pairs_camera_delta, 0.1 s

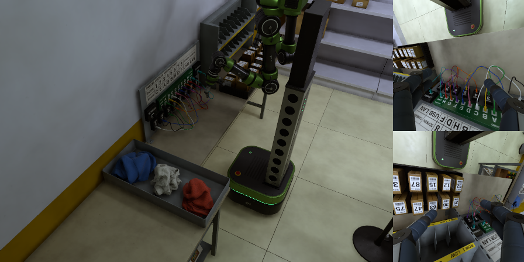R 426 -620 2385, -32 89 32, -21 26 -94, 80, tips 0 -49 146, 12 48 147, -12 48 147. L 102 -255 1983, 11 38 92, -63 74 -23, 96, tips 0 57 146, 12 -56 147, -12 -56 147. Base. Camera 1490, 1 -74 -67

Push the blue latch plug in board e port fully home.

R: position x=+0 y=+0 z=+0 thumb thumb_x=+0 thumb_y=+0 thumb_z=+0 index index_x=+0 index_y=+0 index_z=+0 middle middle_x=+0 middle_y=+0 middle_z=+0 | L: position x=-21 y=-11 z=+31 rotation rx=-3.0 ry=-2.3 rz=-0.1 grip=-19 thumb thumb_x=+0 thumb_y=-11 thumb_z=+0 index index_x=+0 index_y=+11 index_z=+0 middle middle_x=+0 middle_y=+11 middle_z=+0 | base forward=+0 left=+0 turn_left=+0.0
